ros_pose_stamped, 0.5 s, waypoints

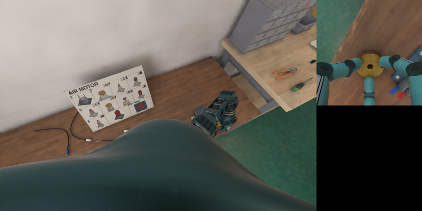R 409 -327 33, 1 0 -100, 80 60 0, 34, tips 0 -22 151, 24 14 153, -22 13 152. Base. Camera 92 8 839, 44 6 -90, 14 -99 0
pose: {position: {x: 0.4086, y: -0.3273, z: 0.0333}, orientation: {x: 0.448, y: 0.894, z: 0.000, w: 0.003}}
gripper: {position: 0.0338}
thumb: {thumb_x: 0.0000, thumb_y: -0.0222, thumb_z: 0.1514}
index: {index_x: 0.0238, index_y: 0.0137, index_z: 0.1525}
middle: {middle_x: -0.0225, middle_y: 0.0130, middle_z: 0.1521}
base: {forward: 0.0000, left: 0.0000, turn_left: 0.000}

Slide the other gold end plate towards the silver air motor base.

pose: {position: {x: 0.3898, y: -0.3093, z: 0.0340}, orientation: {x: 0.592, y: 0.806, z: 0.002, w: 0.002}}
gripper: {position: 0.0190}
thumb: {thumb_x: 0.0000, thumb_y: -0.0123, thumb_z: 0.1474}
index: {index_x: 0.0068, index_y: 0.0037, index_z: 0.1445}
middle: {middle_x: -0.0065, middle_y: 0.0040, middle_z: 0.1446}
